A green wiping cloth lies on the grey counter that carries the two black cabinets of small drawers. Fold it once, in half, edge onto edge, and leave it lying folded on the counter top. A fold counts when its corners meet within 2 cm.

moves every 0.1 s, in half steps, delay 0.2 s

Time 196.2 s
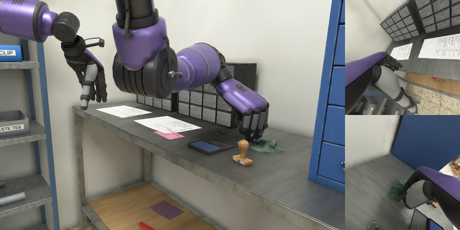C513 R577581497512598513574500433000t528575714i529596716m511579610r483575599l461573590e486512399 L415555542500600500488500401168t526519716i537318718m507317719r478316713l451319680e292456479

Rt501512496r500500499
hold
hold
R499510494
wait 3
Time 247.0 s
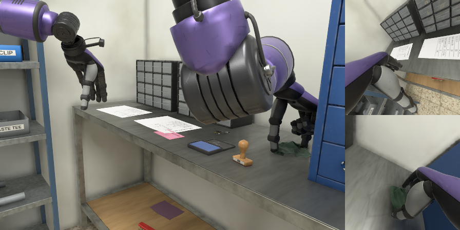C513 R608580477500600500594500535074t526513718i526651720m511576630r483571615l463568604e522514351 L415555542500600500488500401168t526519716i537318718m507317719r478316713l451319680e292456479

hold
R499510496
Rt501499500i500501500
R496512497500506502500
R494512499500512502500t501498500i500502499
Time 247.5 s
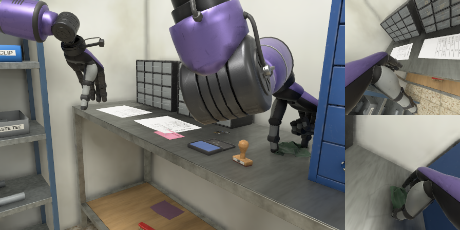C513 R608580478501600501594499535074t526513718i526651720m511576630r483571615l463568604e522514351 L414555542500600500488500401168t526519716i537318718m507317719r478316713l451319680e292456479

R492512499498516502500t501498500i500502499
R492510499498516502500t501496500i500503500
R494510499498516500500
R494510499498516500500t501496501i500503501
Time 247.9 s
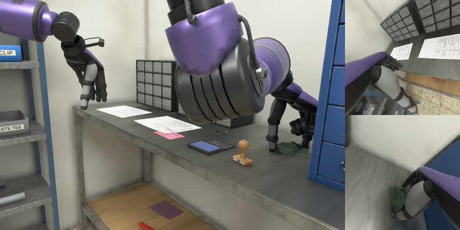C513 R608580478500600501596500527077t526511717i526654719m511576630r483571615l463568604e518515355 L414555542500600500488500401168t526519716i537318718m507317719r478316713l451319680e292456479

R492512499498514502500t502497500
R492512501498514502500t502496500i500503500
R494510499498514500500
R494510497498514502500t502496500i500503500
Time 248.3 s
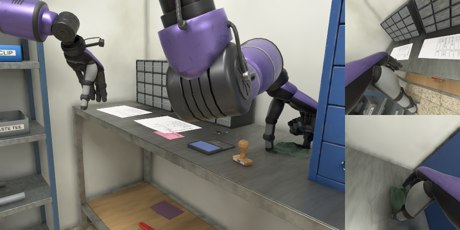C513 R607580478500600501599499517084t526506718i526657719m511576630r483571615l463568604e515516360 L414555542500600500488500401168t526519716i537318718m507317719r478316713l451319680e292456479

R492512499500514502500t502497500i500503500
R492510499500514500500t501496500i500504500
R492510499498514502500
R494510499498512502500t500496500i499503500
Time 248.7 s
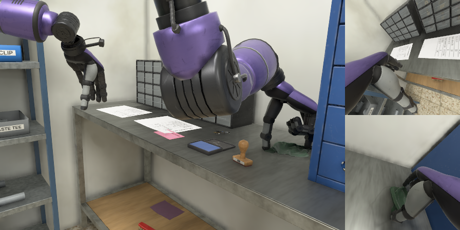C513 R606580479500600501600499507091t527502717i526662719m511576630r483571615l463568604e512516365 L414555542500600500488500401168t526519716i537318718m507317719r478316713l451319680e292456479

R494510501498512500500
R492510499498512502500t501496500i500504500
R492510499498512502500t501497500
R494510499498512500500t501495500i501504500
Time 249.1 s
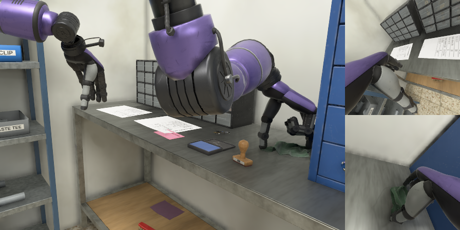C513 R606581480500600501600500498097t526498717i526667719m511576630r483571615l463568604e510516369 L414555542500600500488500401168t526519716i537318718m507317719r478316713l451319680e292456479

R494510499500512502500i500502501
R494510499500510502500t501496500i500504500
R492510499498510500500i500502500
R492510499498510502500t500496500i500503500
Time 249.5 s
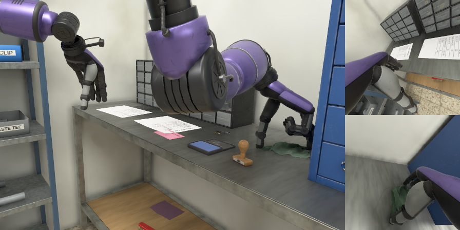C513 R605581480500600501599500490106t527492717i526672719m511576630r483571615l463568604e509516373 L414555542500600500488500401168t526519716i537318718m507317719r478316713l451319680e292456479

R492510499500510502500
R494510499500510502500t501496500i500503500
R492510499498510502500t501497500
R494510499498510502500t501496499i500502499
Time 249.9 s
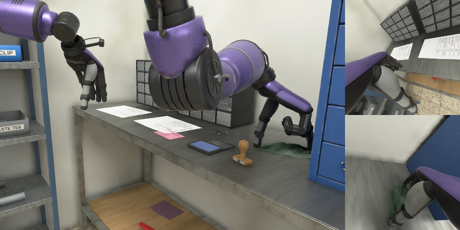C513 R604581481501600501599500483114t526487717i526678719m511576630r483571615l463568604e507516377 L414555542500600500488500401168t526519716i537318718m507317719r478316713l451319680e292456479

R494510499500508500500
R494508499500508500500t502498499i500501499
R492508499500508502500t502498499
R494510499500508502500t502501500i500499501
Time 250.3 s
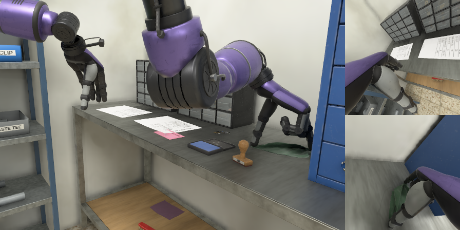C513 R603581481501600500597499478121t526482716i526682717m511576630r483571615l463568604e506515379 L415555542500600500488500401168t526519716i537318718m507317719r478316713l451319680e292456479

R494508497498506500500t502504501i501495502
R496510497t502507502i501492503
Ri501492502
Ri500497500
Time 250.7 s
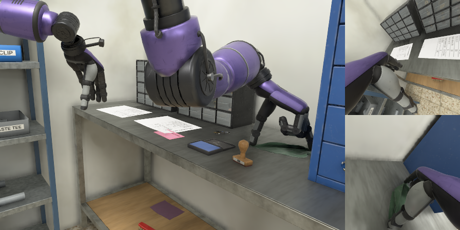C513 R602581481501600500596499473120t527481715i527679718m511576630r483571615l463568604e505515382 L414555542500600500488500401168t526519716i537318718m507317719r478316713l451319680e292456479

Rt501504501i500500499
Ri500504499
Rt500503501i500506498
Ri500507498
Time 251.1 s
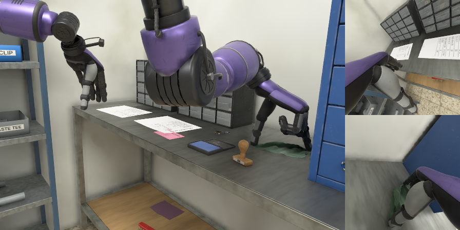C513 R603581481502600500596498472114t528484716i527673720m511576630r483571615l463568604e505515382 L414555542500600500488500401168t526519716i537318718m507317719r478316713l451319680e292456479

R497514495i500507498
Ri501508497
hold
R500498498500500500500t499506502i500496501
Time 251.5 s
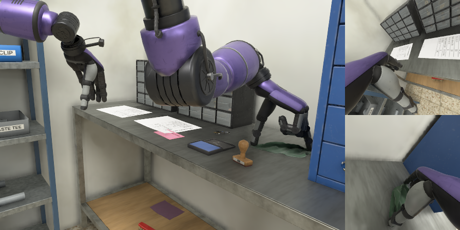C513 R603581482501600500596500472116t528486717i526680718m511576630r483571615l463568604e505515382 L414555542500600500488500401168t526519716i537318718m507317719r478316713l451319680e292456479

R498498498t499509502i500496501m500500499e515490520
R497498495t499510502i500495502m500500495r499501495l501501496e522488515
R497490495m500499494r499500495e526488514
R497482495t500505500i500499500m500500494r500500495l501501496e528486518
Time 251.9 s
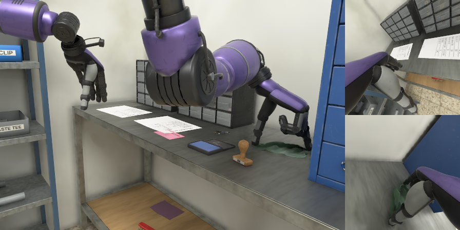C513 R603580482501600500596499472107t527491718i527673720m511576630r483571615l463568604e506515382 L415555542500600500488500401168t526519716i537318718m507317719r478316713l451319680e292456479

R501484496500502502500t500509501i500493502m500500494r500501495l501501496e520486527
R500492498499506504500t500513501i500487503m500500494r500501495l501501496e511486536
R498496498500508502500t500516501i500484503m500500495r500501495l501501496
R498494500500508502500t499490498i499507497m500500510r500499509l500498508
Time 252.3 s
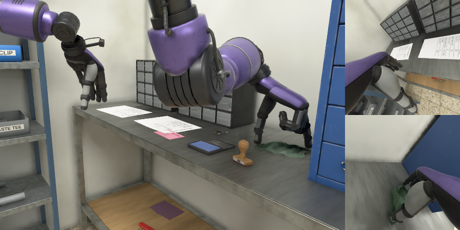C513 R602578481501600500596499471094t527502719i527667722m511576621r483571607l463570598e510514380 L415555542500600500488500401168t526519716i537318718m507317719r478316713l451319680e292456479

R498494500l500498509
Rt500485498i500511496
R501498496500500500500t500504500i500501500m500501501r500500501l501500500
R500498498t500499500i500500499m500500501r500500501l501500500
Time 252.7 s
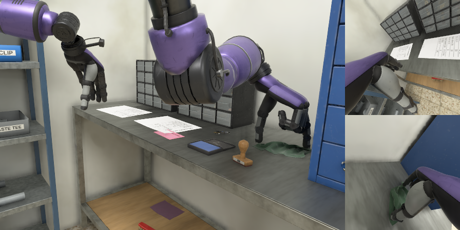C513 R602577481500600500594500467097t526499718i526668721m511575628r483570614l463568603e510514382 L415555542500600500488500401168t526519716i537318718m507317719r478316713l451319680e292456479

R500494498500502500500t500499500i500499500m500500501 L498498498
R500484498500508498500t500501500i500496500m500500499r500500499l500500499
R504478499501512496500i500495500m500501500r499500500l500499500
R502482498500512498500t500503500l500500501
